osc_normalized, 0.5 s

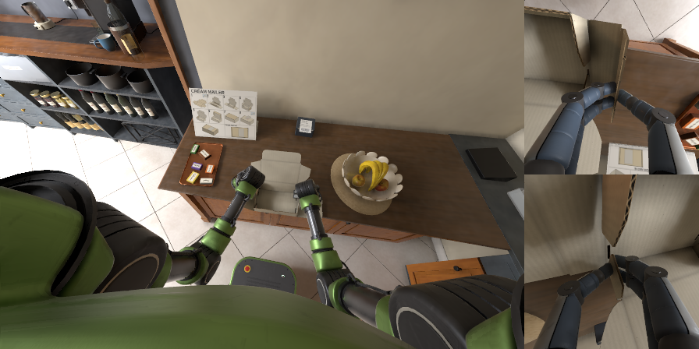R 517 -112 51, 29 29 -91, -13 96 26, 0, tips 0 -5 144, 12 9 146, -12 9 147. L 482 168 92, 22 -6 -97, -4 100 -7, 0, tips 0 13 143, 12 0 144, -12 -1 144. Base. Camera 99 12 924, 50 9 -86, 18 -98 0

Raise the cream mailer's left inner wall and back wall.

[-0.082, -0.008, -0.101, 0.024, -0.535, 0.010, 1.00, 0.000, 0.000, 0.000, 0.000, -0.008, -0.003, 0.000, 0.000, 0.000, 0.000, 0.000, 0.000, 0.000, 0.000, 0.000, 1.00, 0.000, 0.000, 0.000, 0.000, 0.000, 0.000, 0.000, 0.000, 0.000, 0.000, 0.000, 0.000]
